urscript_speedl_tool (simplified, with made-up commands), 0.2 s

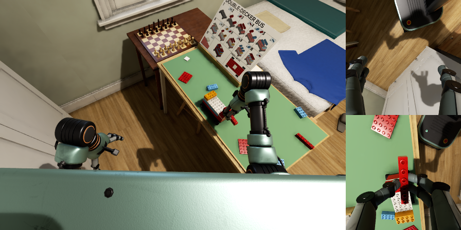R 275 655 340, -2 100 -2, -91 -3 -42, 9, tips 0 -12 145, 12 14 146, -12 14 146. L -253 620 148, 0 100 0, -38 0 -92, 126, tips 0 75 145, 12 -74 147, -12 -74 147. Base. Camera 816, 0 89 46, 100 0 0

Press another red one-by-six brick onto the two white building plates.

right: speedl(in_tool([-0.238, 0.033, 0.015, -0.04, -0.03, -0.31]), a=5)
right: rq_move(255)
right: set_thumb([0.000, 0.000, 0.000])
right: set_index([0.000, 0.000, 0.000])
right: set_middle([0.000, 0.000, 0.000])
left: speedl(in_tool([0.000, 0.000, 0.000, 0.00, 0.00, 0.00]), a=5)
left: rq_move(0)
left: set_thumb([0.000, 0.000, 0.000])
left: set_index([0.000, 0.000, 0.000])
left: set_middle([0.000, 0.000, 0.000])
set_base([0.000, 0.000, 0.00])
